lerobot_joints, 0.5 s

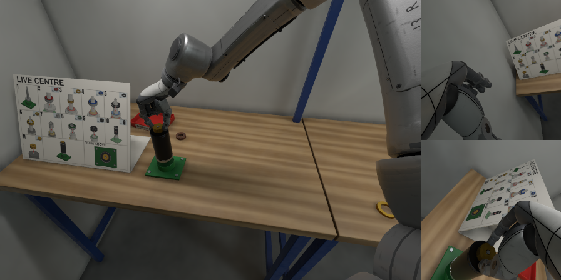R joints 124 47 -141 102 1 12 122, 636 -46 190, -1 0 -100, 58 81 0, 14, tips 15 29 134, 17 70 135, 7 49 67, -11 46 60. L joints 17 108 29 104 106 -94 26, 460 523 501, 0 0 -100, -100 0 0, 104, tips 9 10 133, 25 -112 135, 7 -113 135, -11 -113 131. Torso joints 710. Base. Head -20 41. Camera 134 -28 556, 70 -26 -66, -34 -94 0
{"right_j1.pos": 124.1, "right_j2.pos": 46.8, "right_j3.pos": -140.5, "right_j4.pos": 102.2, "right_j5.pos": 0.6, "right_j6.pos": 11.5, "right_j7.pos": 121.8, "right_grip.pos": 14, "right_thumb_x.pos": 15.0, "right_thumb_y.pos": 28.9, "right_thumb_z.pos": 134.0, "right_index_x.pos": 16.9, "right_index_y.pos": 70.4, "right_index_z.pos": 134.9, "right_middle_x.pos": 7.0, "right_middle_y.pos": 48.6, "right_middle_z.pos": 67.5, "right_ring_x.pos": -11.1, "right_ring_y.pos": 46.4, "right_ring_z.pos": 59.9, "left_j1.pos": 17.3, "left_j2.pos": 107.9, "left_j3.pos": 28.9, "left_j4.pos": 103.6, "left_j5.pos": 105.8, "left_j6.pos": -94.0, "left_j7.pos": 26.0, "left_grip.pos": 100, "left_thumb_x.pos": 8.8, "left_thumb_y.pos": 9.9, "left_thumb_z.pos": 133.1, "left_index_x.pos": 24.9, "left_index_y.pos": -112.5, "left_index_z.pos": 134.8, "left_middle_x.pos": 6.5, "left_middle_y.pos": -112.6, "left_middle_z.pos": 135.3, "left_ring_x.pos": -11.4, "left_ring_y.pos": -113.2, "left_ring_z.pos": 131.3, "t1.pos": 710.0, "forward.pos": 0.0, "left.pos": 0.0, "turn_left.pos": 0.0, "pan.pos": -20.1, "tilt.pos": 41.5}

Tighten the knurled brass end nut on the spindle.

{"right_j1.pos": 131.3, "right_j2.pos": 42.1, "right_j3.pos": -144.4, "right_j4.pos": 115.7, "right_j5.pos": 35.7, "right_j6.pos": -12.3, "right_j7.pos": 113.1, "right_grip.pos": 0, "right_thumb_x.pos": 16.8, "right_thumb_y.pos": 46.7, "right_thumb_z.pos": 128.8, "right_index_x.pos": 18.9, "right_index_y.pos": 55.5, "right_index_z.pos": 130.8, "right_middle_x.pos": 7.0, "right_middle_y.pos": 48.0, "right_middle_z.pos": 67.7, "right_ring_x.pos": -11.0, "right_ring_y.pos": 46.3, "right_ring_z.pos": 60.2, "left_j1.pos": 17.3, "left_j2.pos": 107.9, "left_j3.pos": 28.9, "left_j4.pos": 103.8, "left_j5.pos": 105.7, "left_j6.pos": -94.0, "left_j7.pos": 26.1, "left_grip.pos": 100, "left_thumb_x.pos": 8.8, "left_thumb_y.pos": 9.9, "left_thumb_z.pos": 133.1, "left_index_x.pos": 24.9, "left_index_y.pos": -112.5, "left_index_z.pos": 134.8, "left_middle_x.pos": 6.5, "left_middle_y.pos": -112.6, "left_middle_z.pos": 135.3, "left_ring_x.pos": -11.4, "left_ring_y.pos": -113.2, "left_ring_z.pos": 131.3, "t1.pos": 710.5, "forward.pos": 0.0, "left.pos": -0.1, "turn_left.pos": 0.0, "pan.pos": -20.1, "tilt.pos": 41.5}
